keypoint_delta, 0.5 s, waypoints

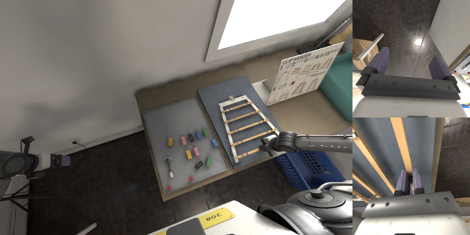R 492 746 108, 0 100 0, 32 0 -95, 11. L -518 589 13, 0 100 0, 95 0 31, 94. Base. Head -18 69. Camera 799, 0 93 36, 100 0 0

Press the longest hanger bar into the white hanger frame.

R500503500503501491496501511 L500500500 B500500500
